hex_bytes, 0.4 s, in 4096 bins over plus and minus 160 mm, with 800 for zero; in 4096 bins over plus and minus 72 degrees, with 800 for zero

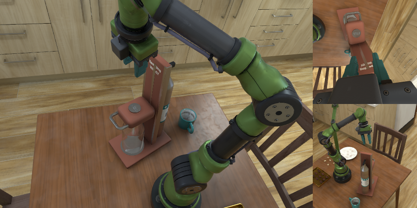R -14 340 417, 2 94 33, -67 -23 71, 34. Camera 783, 9 75 65, 99 -11 0

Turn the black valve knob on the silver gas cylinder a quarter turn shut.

4308288CE9138DB8E0A39
